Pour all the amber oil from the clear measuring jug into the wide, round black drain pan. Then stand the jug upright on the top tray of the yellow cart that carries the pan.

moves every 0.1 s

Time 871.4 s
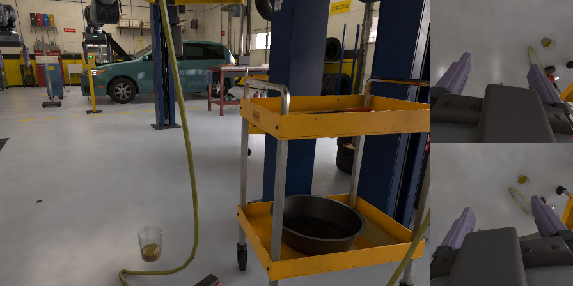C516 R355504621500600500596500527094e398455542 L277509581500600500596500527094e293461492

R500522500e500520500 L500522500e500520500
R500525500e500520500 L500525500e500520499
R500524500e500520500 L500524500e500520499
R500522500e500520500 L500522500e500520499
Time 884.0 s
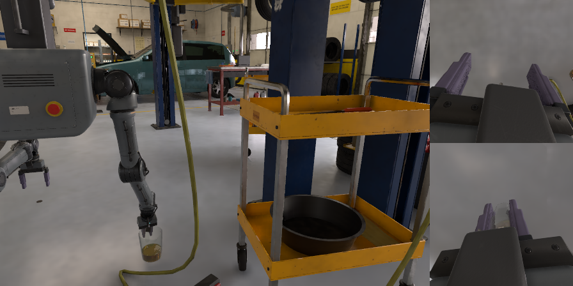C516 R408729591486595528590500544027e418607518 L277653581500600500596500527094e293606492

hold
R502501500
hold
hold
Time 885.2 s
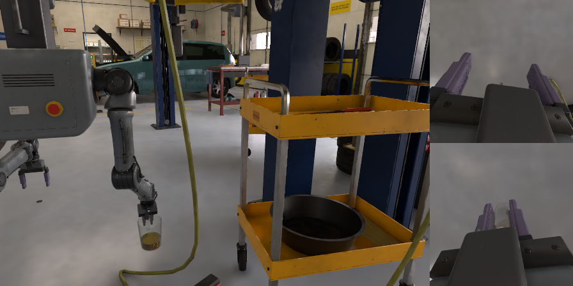C516 R411708590490595529594500533027e417606501 L277653581500600500596500527094e293606492

R512458498500516500500
R514460498500517500500
R516462498500517500500
R517463498500517500500
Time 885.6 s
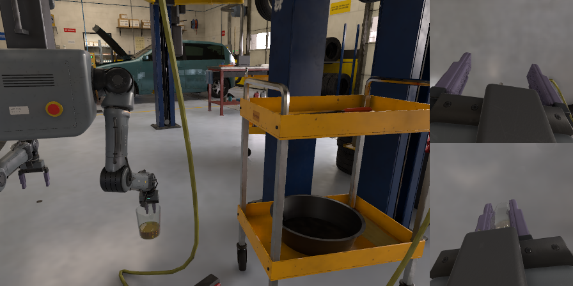C516 R417691589497595531600500508027e412603490 L277653581500600500596500527094e293606492

R520465497500518500500
R521466496499518500500
R523466495499517499500
R525467494499517499500
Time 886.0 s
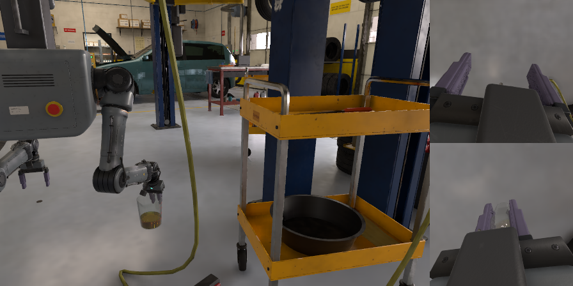C516 R425677587505595531599500484027e408601484 L277653581500600500596500527094e293606492

R527468493500517500500e502498493
R530469493500517500500e507498494
R533470492499517500500e506499497
R533470493499517500500e501500501
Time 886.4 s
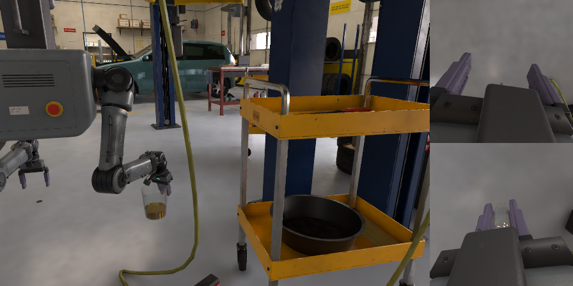C516 R438664583513595529591500458027e409600480 L277653581500600500596500527094e293606492

R534471492499517500500
R536472491499517500500
R539473490500517500500
R541474490500518500500
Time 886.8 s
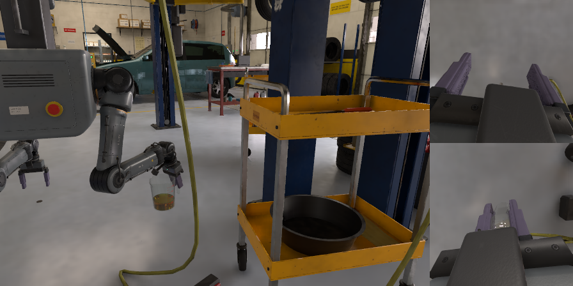C516 R457650578521595524574501433026e407601483 L277653581500600500596500527094e293606492

R542475489499518500500
R545475489499517500500
R546477488499516500500
R545478489500516500500
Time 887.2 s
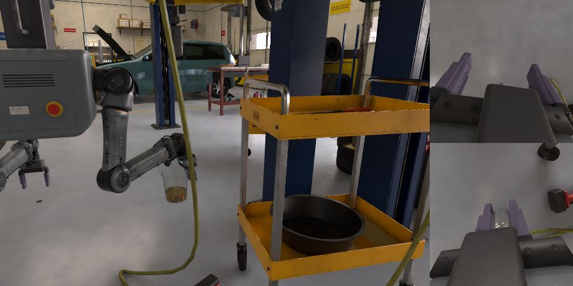C516 R476640573527595517555500416026e409604490 L277653581500600500596500527094e293606492

R543480489500516500500
R539483490499514501500
R533487491499511501500
R525490493500508500500
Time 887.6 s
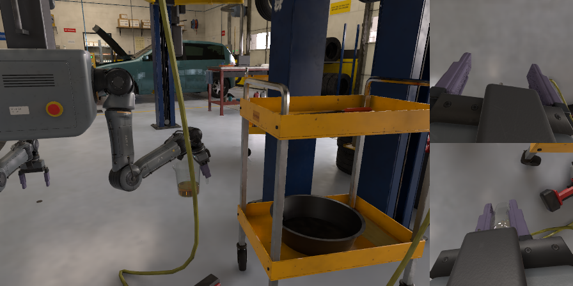C516 R492633569529595512537500407026e417605498 L277653581500600500596500527094e293606492

R516493495499505500500
R509496497499503501500
R504498498
R501498500
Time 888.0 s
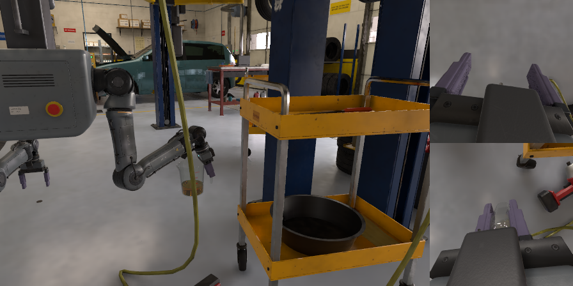C516 R496632568530595511534500406026e420605499 L277653581500600500596500527094e293606492

hold
R500499501499500502500
hold
hold
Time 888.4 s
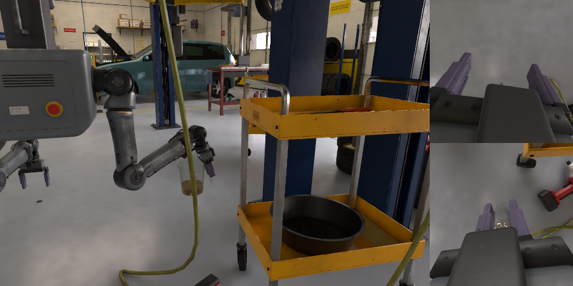C516 R496632568529595510534500406026e421605499 L277653581500600500596500527094e293606492

hold
R499499500
R498499500
R498499500
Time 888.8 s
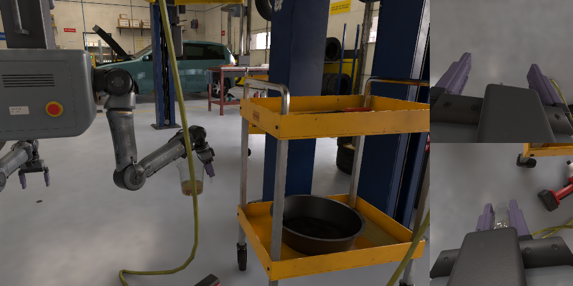C516 R496632568529595510534500406026e421605499 L277653581500600500596500527094e293606492

hold
hold
R500498500 B499500499
B491497493
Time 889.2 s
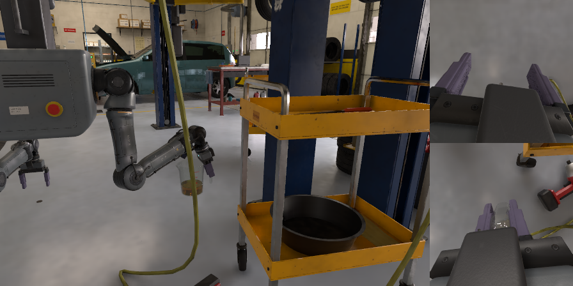C516 R496632567529595510533500406026e421605499 L277653581500600500596500526094e293606492

B477493482
B462490471
B454488464
B452488463
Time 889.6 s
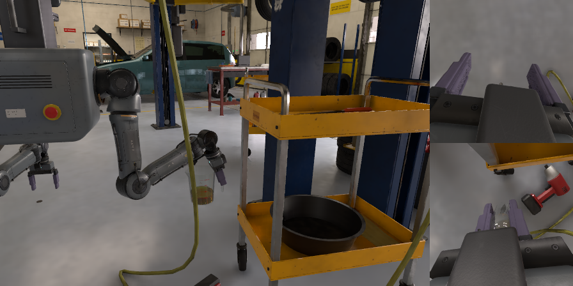C516 R512632538530595507525500403026e429605481 L295653572500600500598500517094e301606484

B459489468
B472492478
B488497490
hold
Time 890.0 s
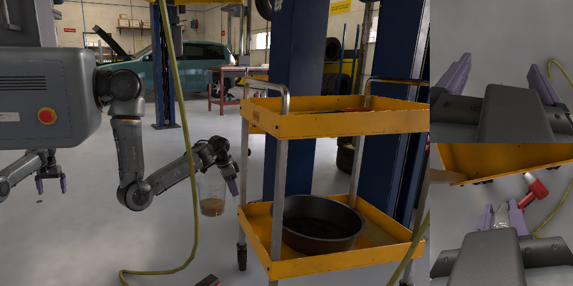C516 R520632519531595506519500402026e435606464 L306654565500600500599500512094e308606476

hold
hold
hold
hold
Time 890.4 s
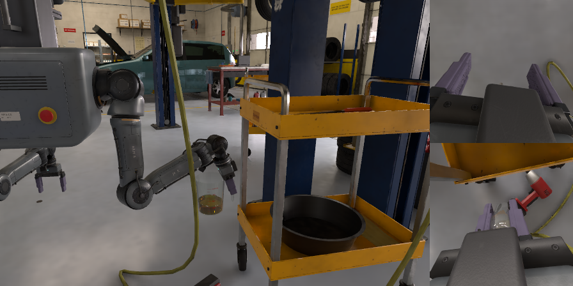C516 R519632521531595506519500402026e435605464 L305653567500600500599500512094e307606477

L501501498
hold
hold
hold
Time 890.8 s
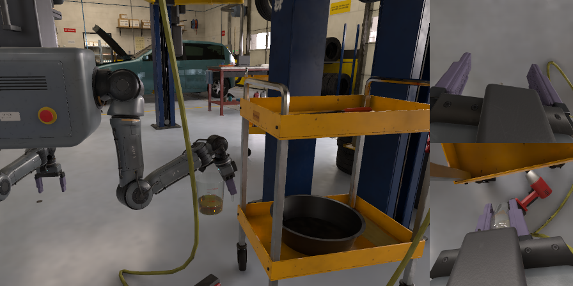C516 R519632521530595506519500402026e435605464 L304653567500600500599500512094e307606476

R505498499
R511498499
R518499501
R526499503
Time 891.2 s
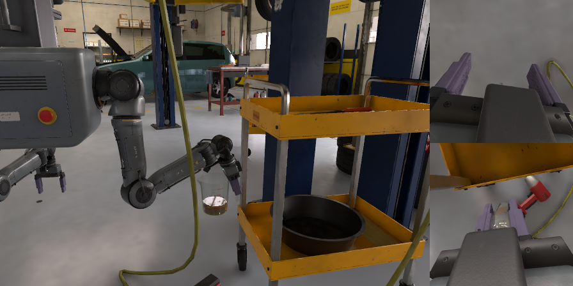C516 R525632521530595506519500402026e437606467 L305653566500600500599500512094e308606476

R535498503500499501500
R541498502
R544498501
R544498500
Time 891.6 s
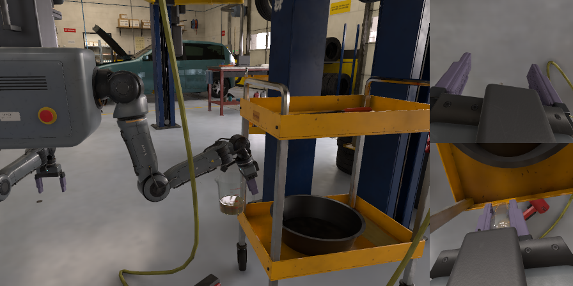C516 R541632522530595506520500402026e447605479 L305653567500600500599500512094e308606476

R543498500
R542498500500500501500
R541498500
R541497500
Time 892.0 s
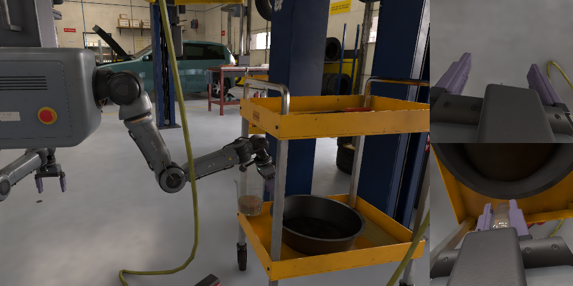C516 R559632522530595506521500402026e461601487 L305653567500600500599500512094e308606476

R541494500500500498500
R541490501501500495500
R540488503502500492500
R540487504502500489500
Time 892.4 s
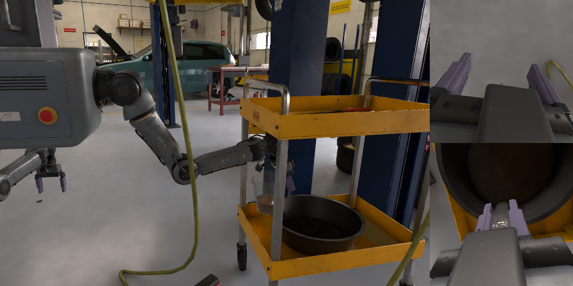C516 R580629523540591509521500402026e472595492 L305653567500600500599500512094e308606476

R540486504502500488500
R540485504502500489500
R541484504503500489500
R541483504503500488500
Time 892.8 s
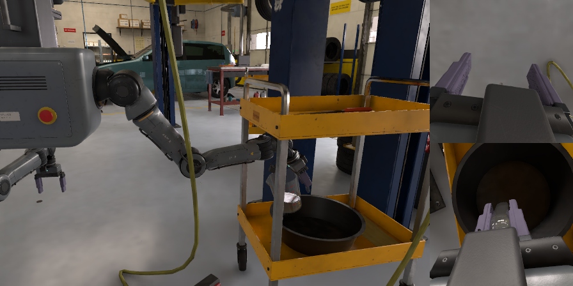C516 R598623525557581512521501402026e479590495 L305653567500600500599500512094e308606476

R541482504502500487500
R540482505502500487500
R540482505503500486500
R540482504504500485500
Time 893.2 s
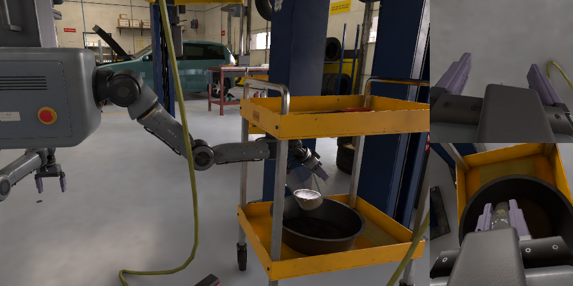C516 R616616527573566516521500402026e487583496 L305653567500600500599500512094e308606476

R537484503504500484500
R533485503503500483500
R527488503503500484500
R520490503503500485500
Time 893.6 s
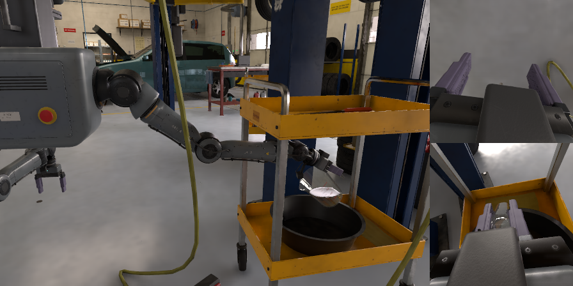C516 R628612528586547518521500402026e493576497 L305653567500600500599500512094e308606476

R512493502503500487500
R507495501502500489500
R502495499502500490500
R499496499502500490500
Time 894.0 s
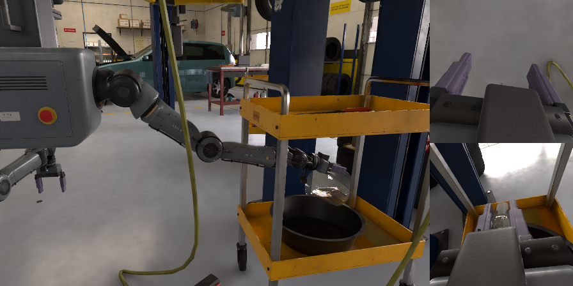C516 R631610528594528520521500402026e494575497 L305653567500600500599500512094e308606476

R497498499502500490500
R496499499502500491500
R495499499502500491500
R495499499502500491500
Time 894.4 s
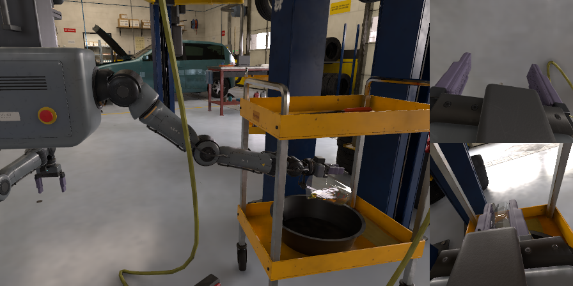C516 R629610528597513521521500402026e491579496 L305653567500600500599500512094e307606476

R494500498502500491500
R494499498502500491500
R494499498502500491500
R493498498502500490500
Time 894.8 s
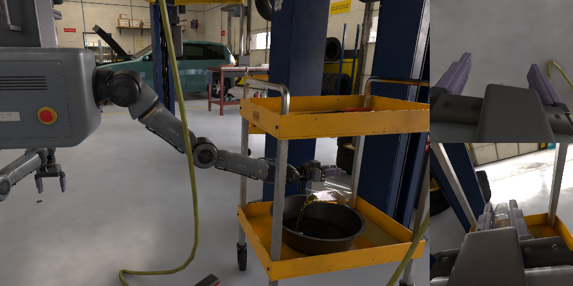C516 R626610526598498521521500402026e490581495 L305653567500600500599500512094e307606476

R492496499502500490500
R492493499502500490500
R491489498502500491500
R490487498502500490500
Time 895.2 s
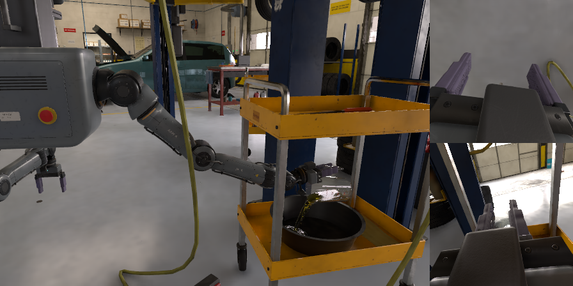C516 R622606526596483521521500402026e487583495 L305653567500600500599500512094e307606476

R488483497502500489500
R487480497502500489500
R484478496503500487500
R482478496503500486500
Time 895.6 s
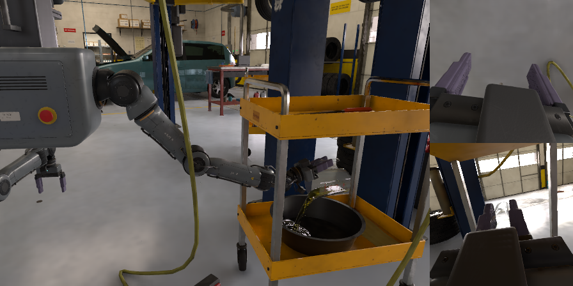C516 R615598524591464520521500402026e482587493 L305653567500600500599500512094e307606476

R480479496503500485500
R479481496503500485500
R478487495503500485500
R478490495504500485500
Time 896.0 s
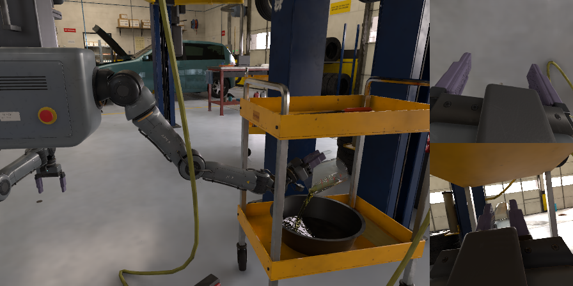C516 R606590522581444517521500402026e478591492 L305653567500600500599500512094e307606476

R480495496503500487500
R483498496502500488500
R488499497502500491500
R493499499502500495500
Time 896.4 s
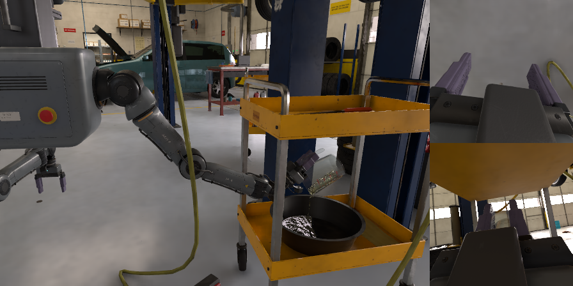C516 R599590521572432515521500402026e479590492 L305653567500600500599500512094e307606477

hold
R500499500500500499500
hold
R500500500500500499500
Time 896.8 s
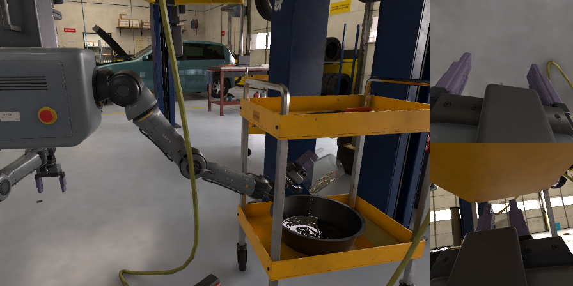C516 R598590521571431515521500402026e479590493 L305653567500600500599500512094e308606476

R500500500
R501499500
hold
hold
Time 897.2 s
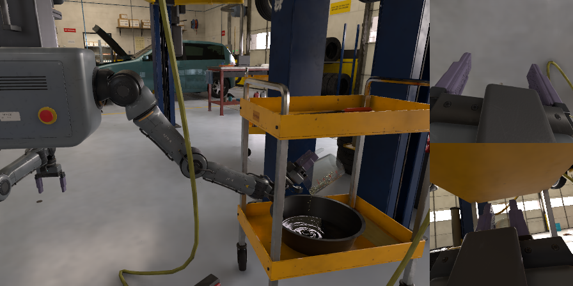C516 R599590521571431515521500402026e480589493 L305653567500600500599500512094e308606476

hold
hold
R500499500500500499500
R501499500
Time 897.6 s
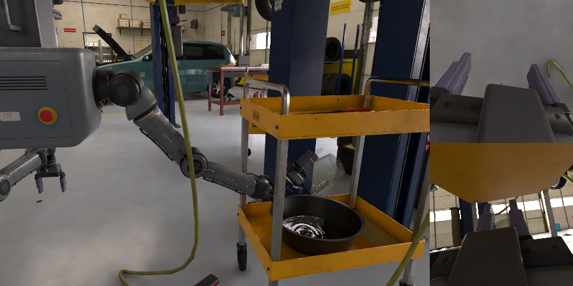C516 R598590521570431515521500402026e480589493 L305653567500600500599500512094e308606476

hold
hold
hold
hold
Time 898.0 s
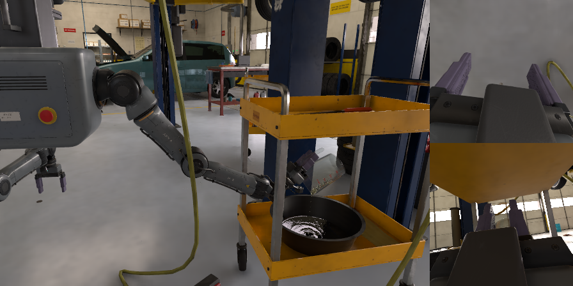C516 R599590521570430515521500402026e481589493 L305653567500600500599500512094e308606476

hold
hold
hold
hold
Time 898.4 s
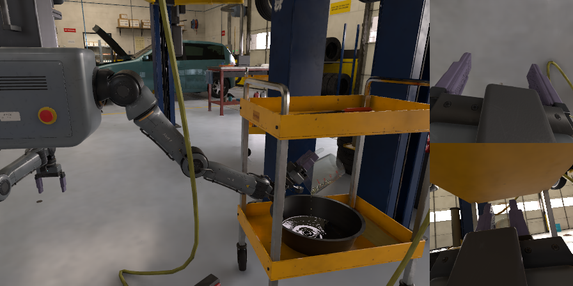C516 R599590521570430515521500402026e481589493 L305653567500600500599500512094e308606476

hold
hold
hold
hold
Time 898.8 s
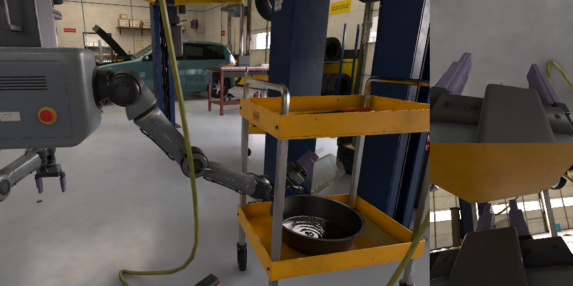C516 R599590521570430515521500402026e481589493 L305653567500600500599500512094e308606476

hold
hold
hold
hold
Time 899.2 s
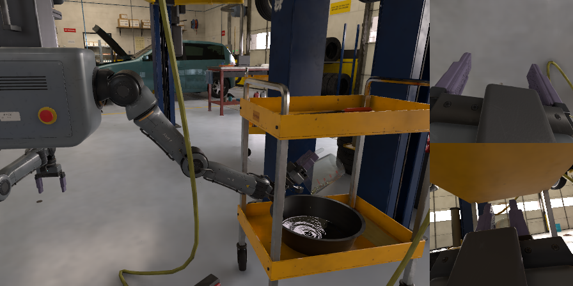C516 R599590521570430515521500402026e481589493 L305653567500600500599500512094e308606476

hold
hold
hold
hold
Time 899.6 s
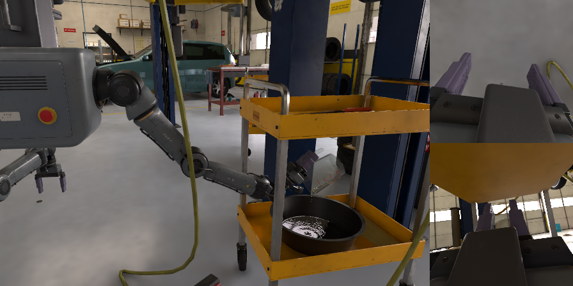C516 R599590521570430515521500402026e481589493 L305653567500600500599500512094e308606476

hold
hold
hold
hold
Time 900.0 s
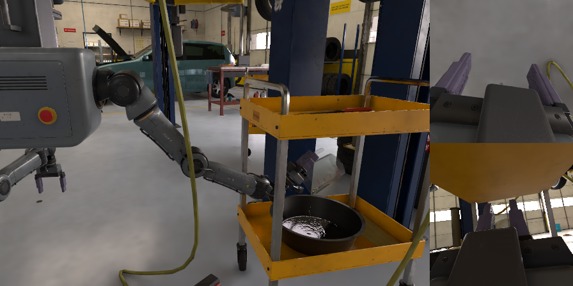C516 R599590521570430515521500402026e481589493 L305653567500600500599500512094e308606476

hold
hold
hold
hold
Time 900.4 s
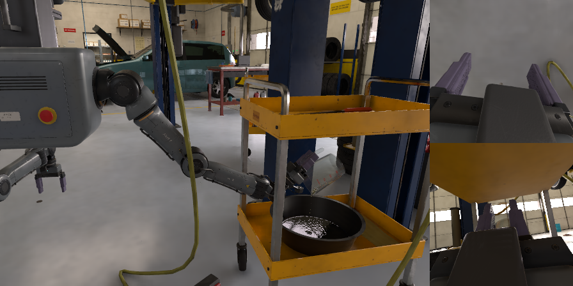C516 R599590521570430515521500402026e481589493 L305653567500600500599500512094e308606476

hold
hold
hold
hold
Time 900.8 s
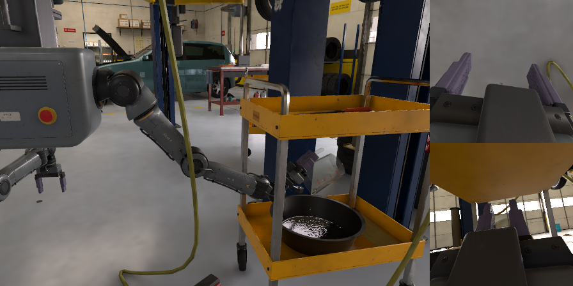C516 R599590521570430515521500402026e481589493 L305653567500600500599500512094e308606476

hold
hold
hold
hold
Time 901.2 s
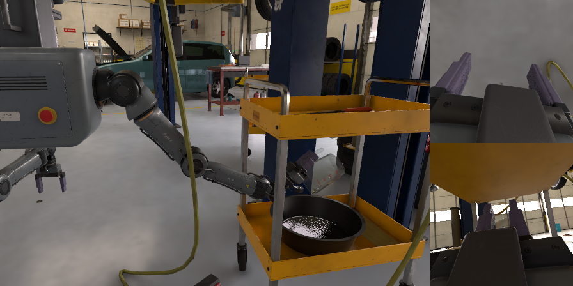C516 R599590521570430515521500402026e481589493 L305653567500600500599500512094e308606476

hold
hold
hold
hold
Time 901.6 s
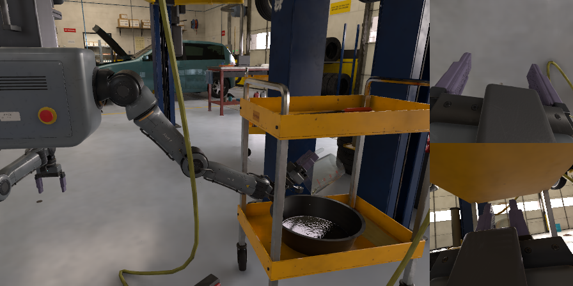C516 R599590521570430515521500402026e481589493 L305653567500600500599500512094e308606476

hold
hold
hold
hold
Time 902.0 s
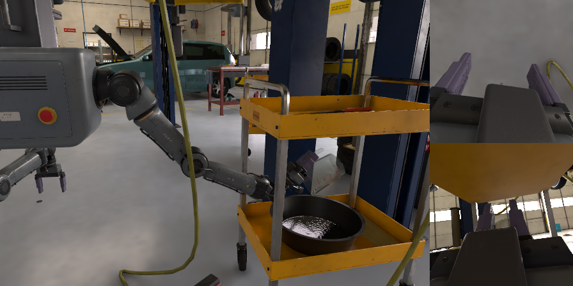C516 R599590521570430515521500402026e481589493 L305653567500600500599500512094e308606476

hold
hold
hold
hold
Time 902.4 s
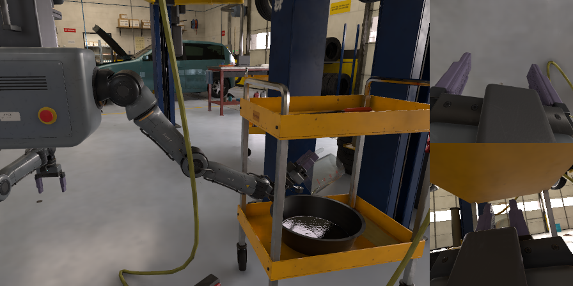C516 R599590521570430515521500402026e481589493 L305653567500600500599500512094e308606476

hold
hold
hold
hold
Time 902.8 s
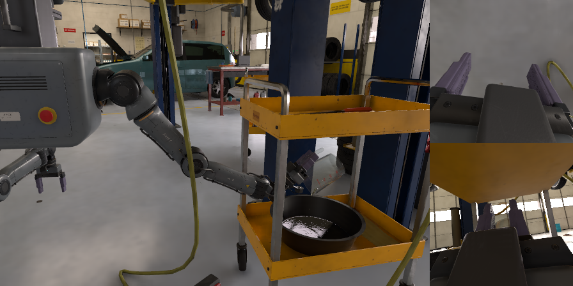C516 R599590521570430515521500402026e481589493 L305653567500600500599500512094e308606476

hold
hold
hold
hold
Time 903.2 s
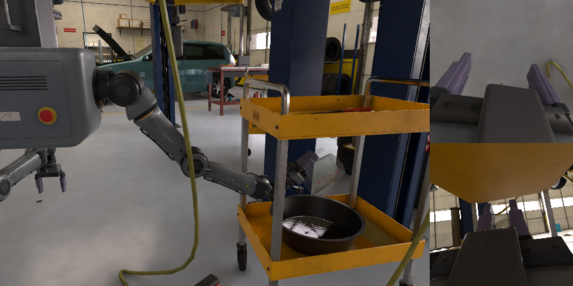C516 R599590521570430515521500402026e481589493 L305653567500600500599500512094e308606476

hold
hold
hold
hold
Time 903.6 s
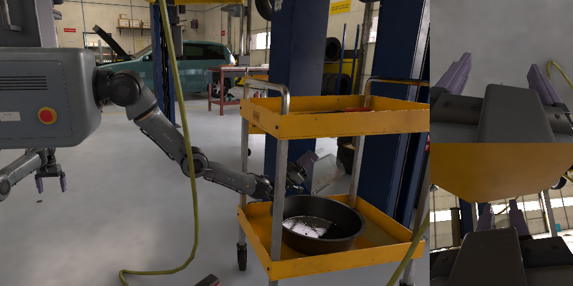C516 R599590521570430515521500402026e481589493 L305653567500600500599500512094e308606476

hold
hold
hold
hold
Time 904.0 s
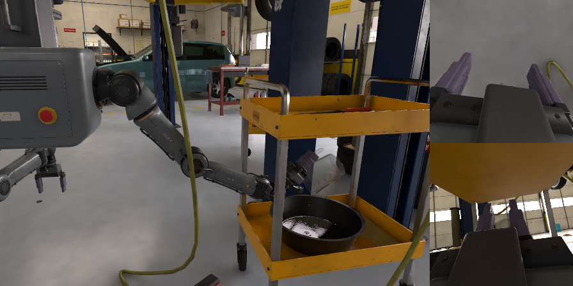C516 R599590521570430515521500402026e481589493 L305653567500600500599500512094e308606476

hold
hold
hold
hold
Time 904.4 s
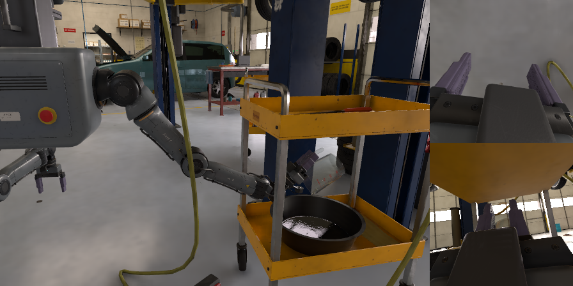C516 R599590521570430515521500402026e481589493 L305653567500600500599500512094e308606476

hold
hold
hold
hold
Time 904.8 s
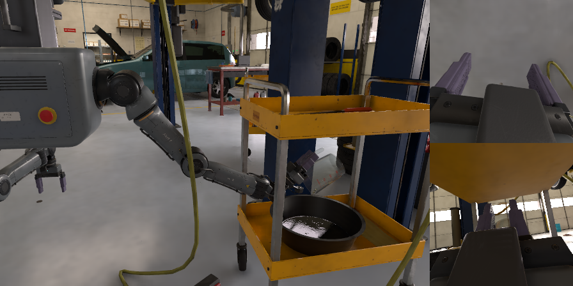C516 R599590521570430515521500402026e481589493 L305653567500600500599500512094e308606476

hold
hold
hold
hold
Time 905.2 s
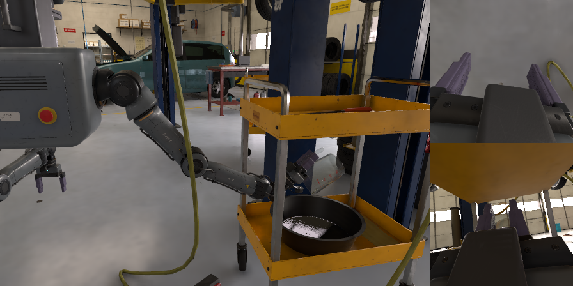C516 R599590521570430515521500402026e481589493 L305653567500600500599500512094e308606476

hold
hold
hold
hold
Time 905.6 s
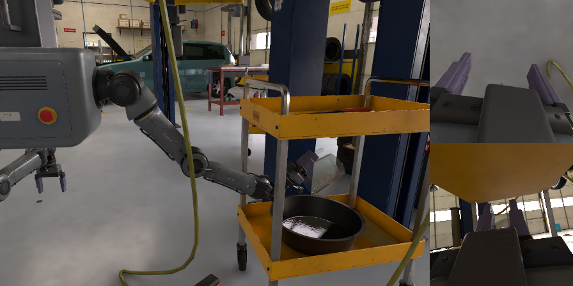C516 R599590521570430515521500402026e481589493 L305653567500600500599500512094e308606476

hold
hold
hold
hold
